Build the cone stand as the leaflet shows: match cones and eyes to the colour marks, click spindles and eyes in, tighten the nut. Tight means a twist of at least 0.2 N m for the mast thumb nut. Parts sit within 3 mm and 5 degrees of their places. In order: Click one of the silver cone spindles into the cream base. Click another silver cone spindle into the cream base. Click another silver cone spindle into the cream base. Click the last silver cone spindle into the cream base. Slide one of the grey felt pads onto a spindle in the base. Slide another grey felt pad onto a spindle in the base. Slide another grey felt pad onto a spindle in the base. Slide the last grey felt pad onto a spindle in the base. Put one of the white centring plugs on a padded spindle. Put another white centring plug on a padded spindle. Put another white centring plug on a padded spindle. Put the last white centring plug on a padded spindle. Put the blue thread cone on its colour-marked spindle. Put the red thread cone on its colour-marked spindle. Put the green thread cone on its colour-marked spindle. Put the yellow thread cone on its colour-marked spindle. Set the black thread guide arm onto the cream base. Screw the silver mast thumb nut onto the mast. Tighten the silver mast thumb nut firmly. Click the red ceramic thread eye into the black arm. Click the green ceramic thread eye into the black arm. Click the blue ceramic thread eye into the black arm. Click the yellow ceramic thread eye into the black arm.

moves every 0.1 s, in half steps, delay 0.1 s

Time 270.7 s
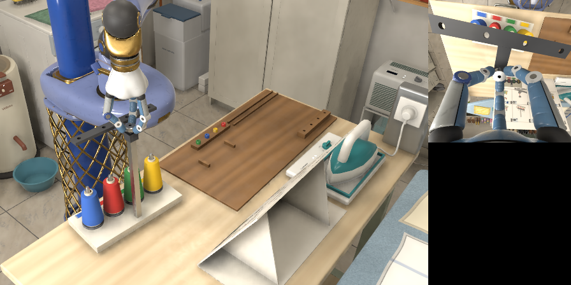C536 R461652470499600499594501534019t500482647i515508647m486509647e462601549

R497502501500612500500e520514497
R499502502500612500500
R500502500500612500500
R500502500500612500500
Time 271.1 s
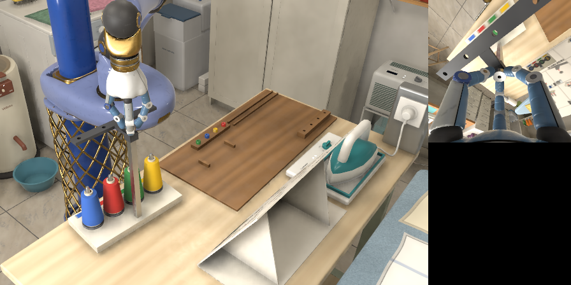C536 R463652470498600500590501456019t500482646i515509647m485509647e466603549

R500502500500612500500e517516494
R500500500500612500500
R500500500500610500500
R499502502501610498500e515514495
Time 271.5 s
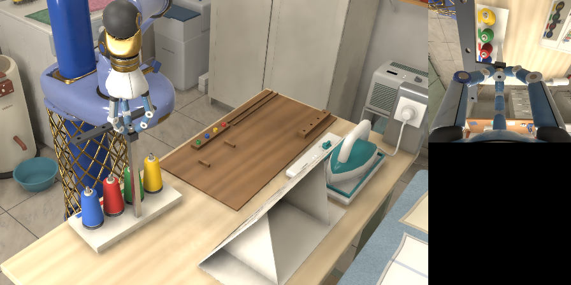C536 R464652470499600501530501405019t500482646i515509647m485508646e469606548

R499502502501612498500
R500500500500612500500
R500500500500610500500e515516495
R500500500500612500500
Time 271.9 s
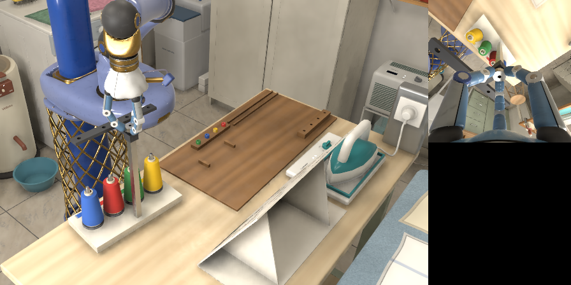C536 R464652468500600501452501412019t500482646i515509647m485508646e471609547

R500500500500612500500
R500500500500610500500e510516496
R500500500500610500500
R500502500500612500500e503506499
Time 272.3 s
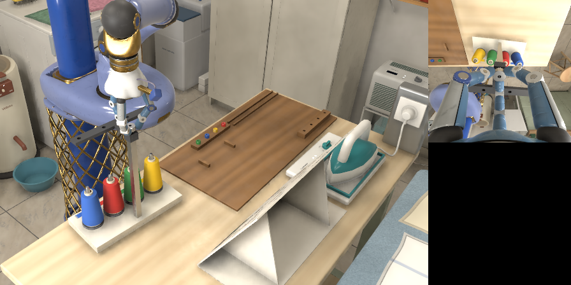C536 R463652467501600501403501474019t500482646i515509647m485508646e474612546

R500500500500610500500
R500500500500612500500e499498502
R500502500500610500500
R498502499500612500500e499498502
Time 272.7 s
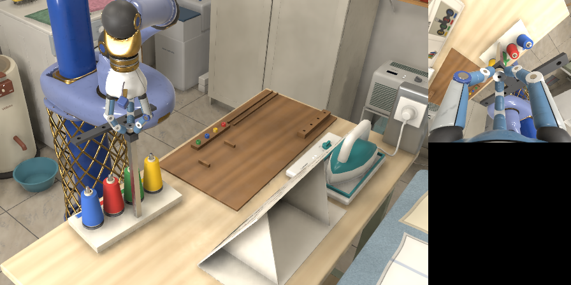C536 R462652467501600500414501551019t500482646i515509647m485508646e474613545

R498500499500604500500
R498500499500566500500
hold
hold
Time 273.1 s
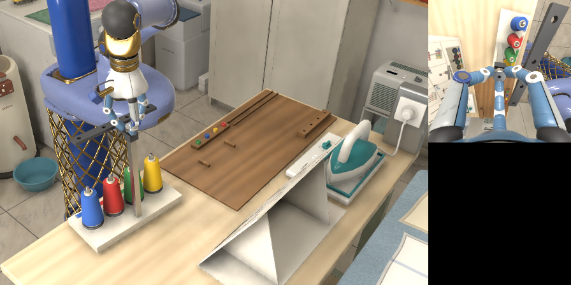C536 R461652467501600499458501591019t500482646i515509647m485508646e474613545

hold
Rt500505498i493495497m505497498
Rt500499500i499500500m501500500
Ri501500500m499500500
Rt500499500i502501500m499501500
Rt500498500i502501500m499501500
Rt500497500i503501500m498501500
Rt500495500i505503500m495503500
Rt500497500m495503499
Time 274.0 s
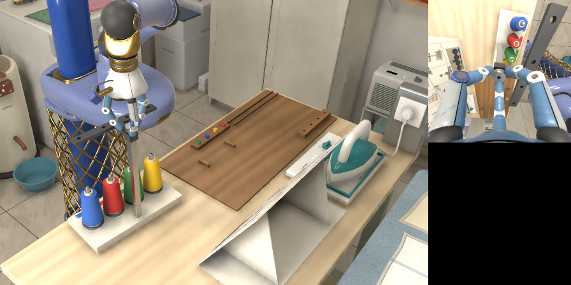C536 R461652467501600499458501591025t500478647i517510647m482510647e474613545

Rt500498500m497503500
Rm499501500
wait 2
R502502501
R502502501500494500500
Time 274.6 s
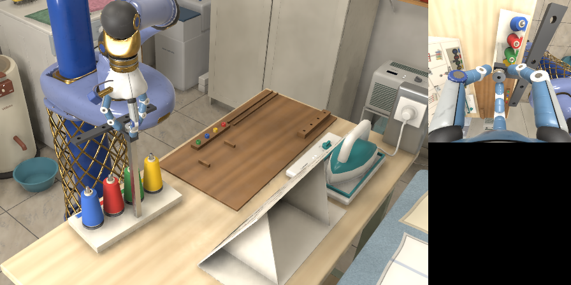C536 R461652467501600499458501591034t500475647i521513647m478512647e474613545

R502502501500456500500
R500500500500414500500
R500498500500392500500
R500498500500390500500
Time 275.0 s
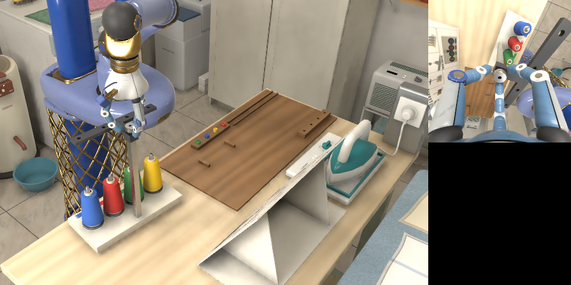C536 R461653467501600500432501573034t500475647i521513647m478512647e474612546

R500498500500390500500
R500500500500390500500e490488504
R500500500500388500500
R500500500500388500500
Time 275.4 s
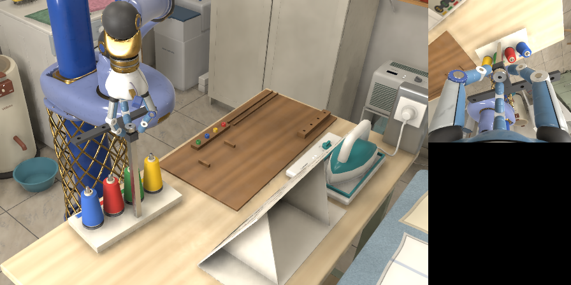C536 R463653467501600501400501502034t500475647i521513647m478512647e471608547

R500498500500388500500
R500498500500390500500e490488504
R500498500500390500500
R501500503500390500500
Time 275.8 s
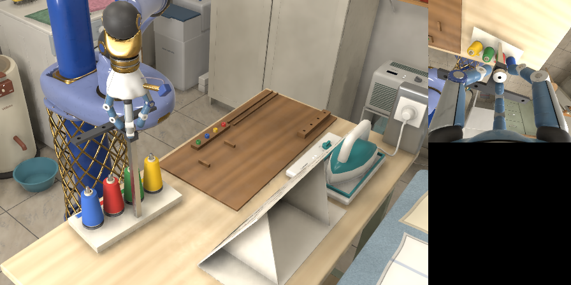C536 R464653468500600501430501429034t500475647i521513647m478512647e468605548

R499500502501388498500
R500500500501390498500
R501498498500390500500e487494499
R500498500500390500500
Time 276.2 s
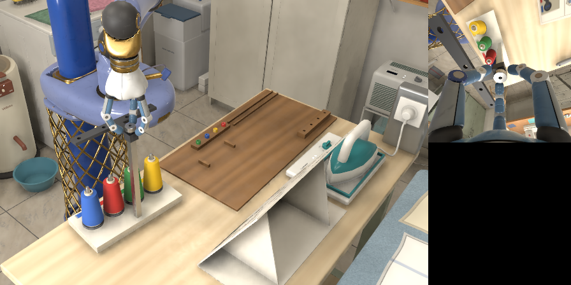C536 R464653469500600501503501400034t500475647i521513647m478512647e464602549

R499500502500390500500
R498500499500388500500
R500500500500388500500
R502498501500390500500
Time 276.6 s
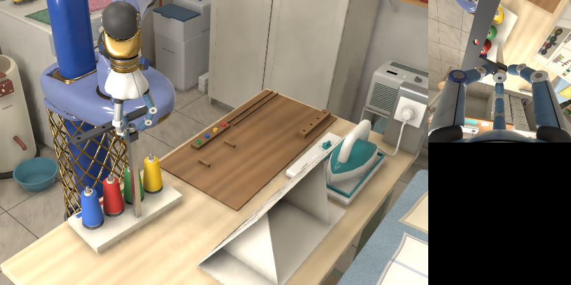C536 R463653470499600501574501433034t500475647i521513647m478512647e461600549

R500498500500390500500e489494500
R500498500500388500500
R500500500500388500500
R500500500500390500500
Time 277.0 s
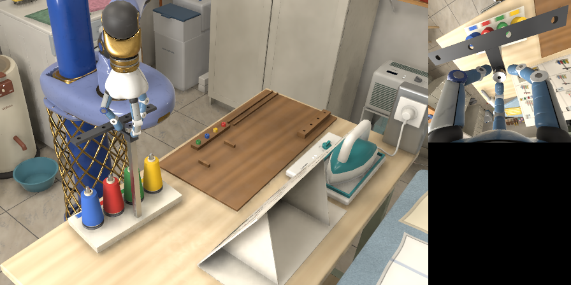C536 R462653470499600500600501508034t500475647i521513647m478512647e458599549

R500500500500388500500
R501500498500396500500
R500500500498436499500
R500500500498474499500
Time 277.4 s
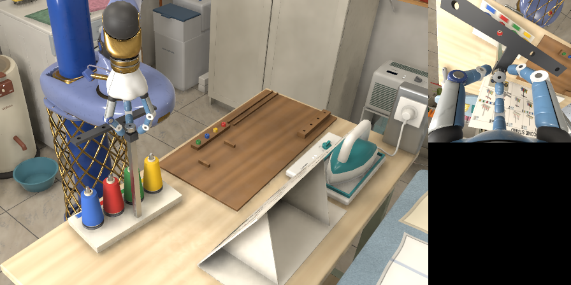C536 R461653469499600499566501576034t500475647i521513647m478512647e454598549

R501500503500496500500
R500500500t500503500i497498500m503499500
Rt500505500i495497500m505498500
Rt500505500m505497500
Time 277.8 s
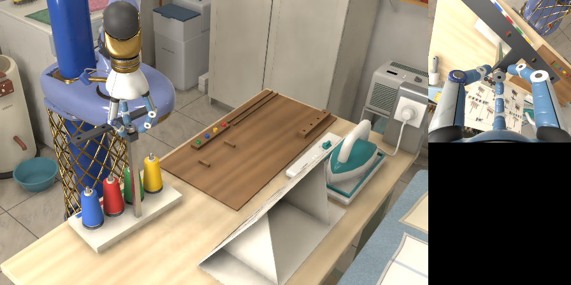C536 R461653469500600499556501583033t500475647i521513647m479512647e454597549

Rt500505500i495497500m505497500
Rt500505500i495497500m505497500
Rt500505500i498498500m505497500
Rt500503499i496497498m504498498
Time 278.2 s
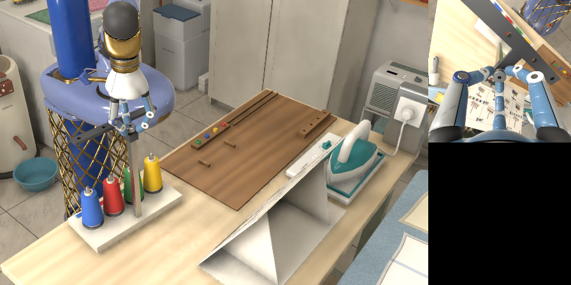C536 R461653469500600499557501582023t500481647i517510647m483510647e454597549

Rt500506497i491495495m508495495
Rt500509495i488493493m511493493
Rt500507496i490495495m509495495
R500500500500506500500
R500498500500544500500e513506501
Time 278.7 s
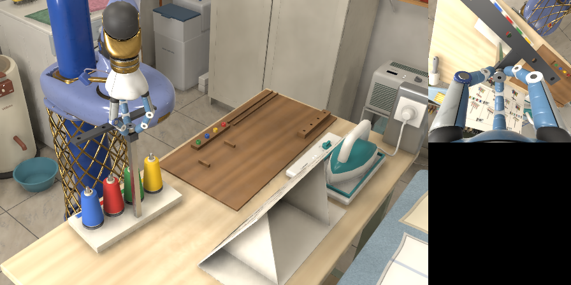C536 R460653469500600499557501582020t500482647i515509647m484508647e454597549

R502498501500584500500m509495495
R502498501500604500500t500507497i489495495m510494495
R500498500500608500500t500509496i488494494m511494494
R500498500500608500500t500510496i487494493m512494494
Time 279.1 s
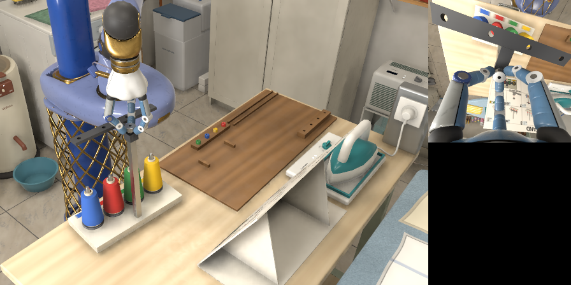C536 R461653470499600499589501546020t500482646i516508647m485509646e456598549

R500498500500610500500
R499498502500608500500e519508501
R502498501500608500500
R502498501500608500500
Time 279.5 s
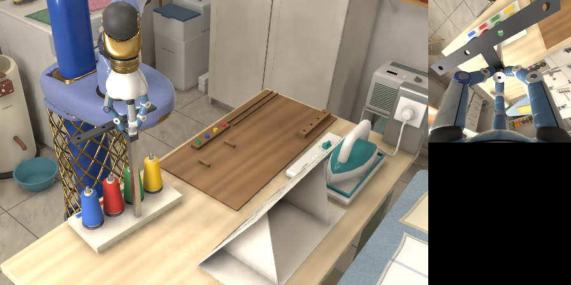C536 R462653470499600500595501469019t500482646i516508647m485509646e459600549

R500498500500608500500
R500498500500608500500
R502498501500606500500e520512499
R501498503500608500500
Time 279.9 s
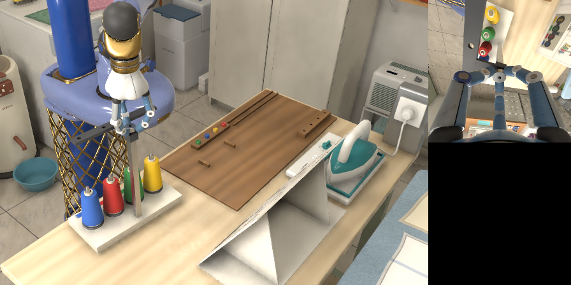C536 R464653470499600501546501411019t500482646i515508646m485509646e462601549

R502498501500608500500
R502498501500608500500
R501498503500608500500
R501498503500608500500i487495494m512492494e518512498
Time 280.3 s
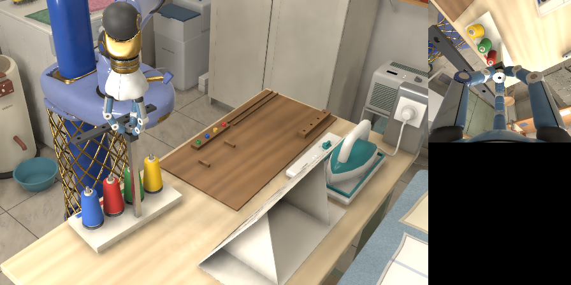C536 R464653469500600502469501405019t500483646i515509646m484509646e466604548

R499498502500608500500
R500498500500608500500
R499498502500606500500
R499498502500608500500e518516498
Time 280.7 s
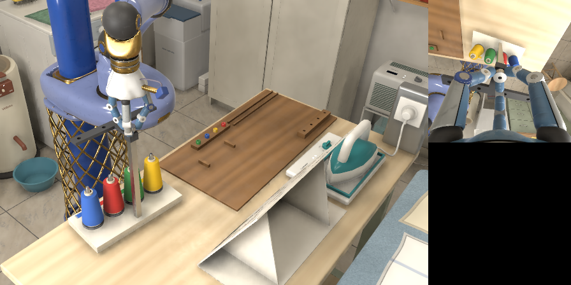C536 R464653467501600501411502455019t500483646i515510647m484509647e469606548

R499498502499608502500
R499498502499608502500
R499498502500608500500
R499498502500608500500
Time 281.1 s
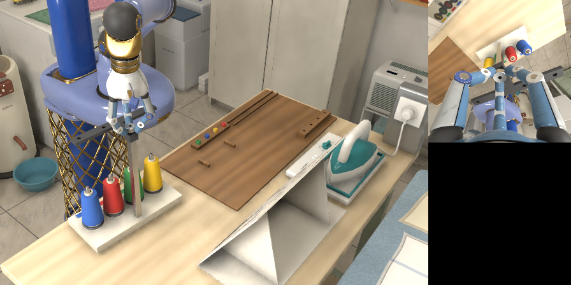C536 R462653467501600500405501531019t500483646i516509647m485509647e472609547

R499498502500608500500e511518494
R499498502500610500500
R499498502500602500500
R499498502500564500500
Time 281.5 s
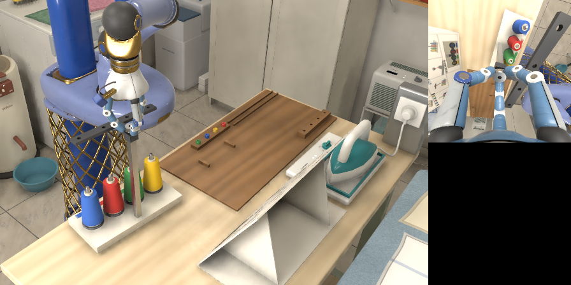C536 R461653467501600499455501589019t500483646i516509647m485508646e474613546

R502498501500524500500i486494493m512494493
hold
hold
Rt500507497i490496495m509495496
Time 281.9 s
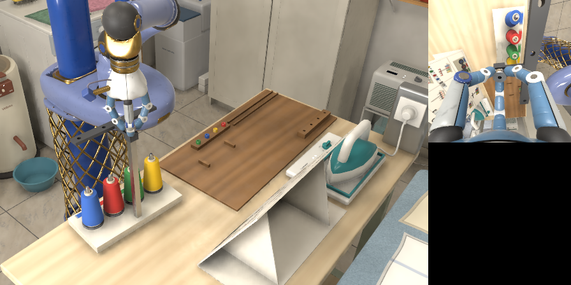C536 R461653468501600499482501598019t500483646i516509647m485509646e475613545

Rt500502499i496499499m503498499
Rt500499500i501500500m499500500
Rt500499500i501501500m499501500
Rt500498500i501501500m498501500
Rt500498500i501501500m498501500
Rt500494500i504503500m495503500
Rt500495500i504503499
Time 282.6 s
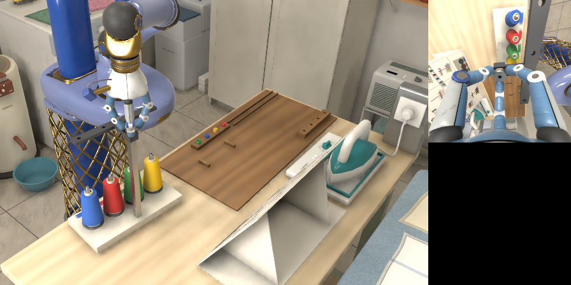C536 R461653468501600499482501598025t500479647i518510647m482510647e475613545

Ri503502499
hold
hold
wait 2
R497500501500494500500
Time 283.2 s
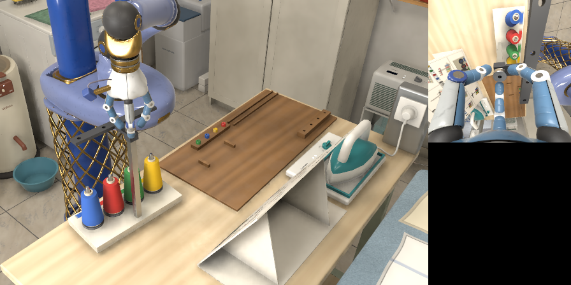C536 R461653468501600499482501598034t500475647i522513646m478512647e475613545

R497500501500456500500e500498500
R500500500500416500500
R500500500500396500500
R500500500500392500500
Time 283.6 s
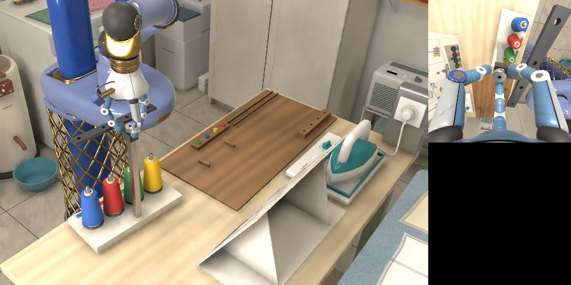C536 R461653467501600499444501583034t500475647i522513646m478512647e474613546

R500498500500394500500e491488505
R500498500500394500500
R500500500500390500500
R499498502500392500500
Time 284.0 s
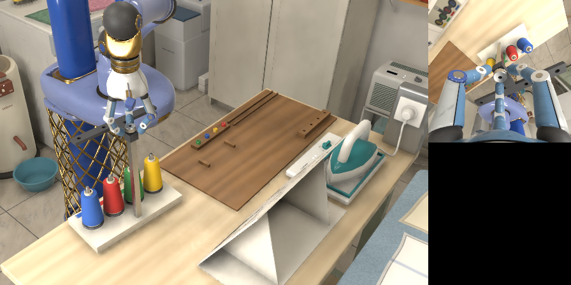C536 R463653467501600500404501529034t500475647i522513646m478512647e472610547

R499498502500392500500e489486506
R499498502500392500500
R498500499500392500500
R498500499500390500500
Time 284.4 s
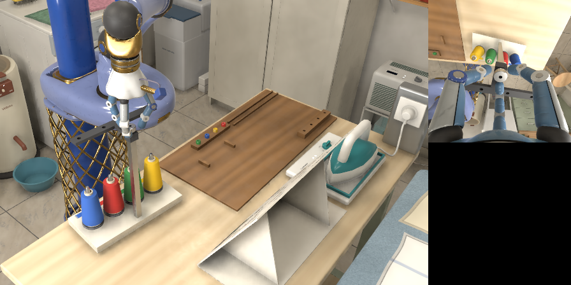C536 R464653468500600501417501444034t500475647i522513646m478512647e469606548

R500500500500394500500e488492502
R502500501501392498500
R502500501500392500500
R498498499500392500500
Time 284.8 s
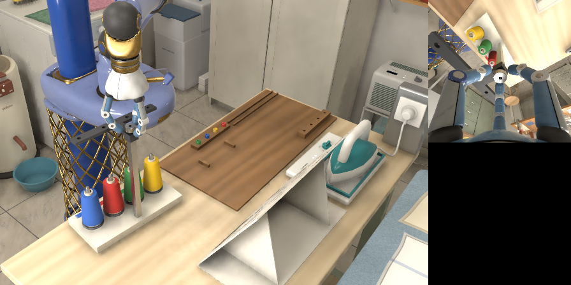C536 R464653469500600501480501402034t500475647i522513646m478512647e466604549

R500498500500392500500
R500500500500394500500e488492502
R499500502500392500500
R500500500500392500500
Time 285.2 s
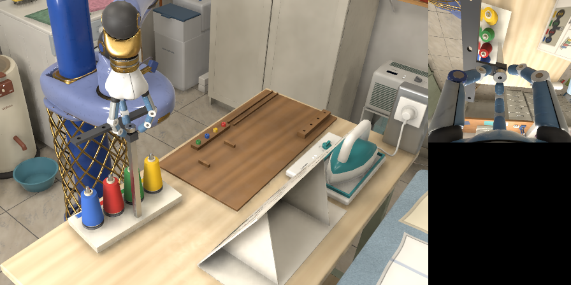C536 R463653470499600501555501416034t500475647i522513646m478512647e463601549

R498500499500392500500
R498500499500394500500
R500500500500392500500
R502500501500392500500e489494500
